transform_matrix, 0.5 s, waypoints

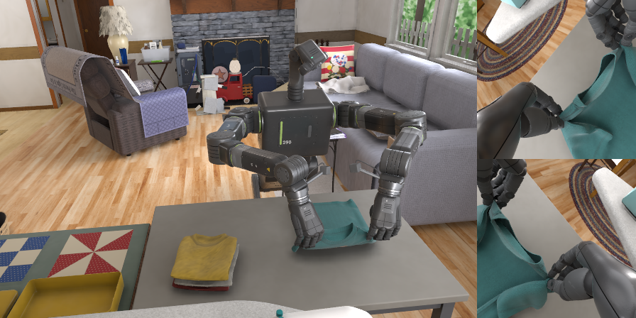R 641 -86 886, -34 0 -94, 88 34 -32, 0, tips 16 41 125, 22 57 126, 2 52 128, -13 47 122, -27 49 110. L 639 101 886, -35 0 -94, -88 34 33, 0, tips 14 -44 125, 22 -58 127, 4 -45 125, -13 -47 122, -28 -49 109. Base. Camera 1477 -327 1547, -90 6 -42, 8 100 -4
right matrix: -0.323 0.882 -0.344 0.641 0.939 0.343 -0.003 -0.086 0.116 -0.324 -0.939 0.886; gripper: 0.000; thumb: 0.016 0.041 0.125; index: 0.022 0.057 0.126; middle: 0.002 0.052 0.128; ring: -0.013 0.047 0.122; little: -0.027 0.049 0.110
left matrix: -0.316 -0.883 -0.347 0.639 -0.941 0.337 -0.001 0.101 0.117 0.327 -0.938 0.886; gripper: 0.000; thumb: 0.014 -0.044 0.125; index: 0.022 -0.058 0.127; middle: 0.004 -0.045 0.125; ring: -0.013 -0.047 0.122; little: -0.028 -0.049 0.109
base: 0.000 0.000 0.000

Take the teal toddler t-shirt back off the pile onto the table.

right matrix: -0.332 0.883 -0.331 0.651 0.936 0.351 -0.003 -0.085 0.114 -0.311 -0.944 0.875; thumb: 0.018 0.066 0.114; index: 0.020 0.043 0.120; middle: 0.004 0.041 0.121
left matrix: -0.323 -0.883 -0.340 0.651 -0.939 0.343 0.001 0.101 0.115 0.320 -0.940 0.875; thumb: 0.018 -0.070 0.115; index: 0.020 -0.039 0.120; middle: 0.005 -0.040 0.122
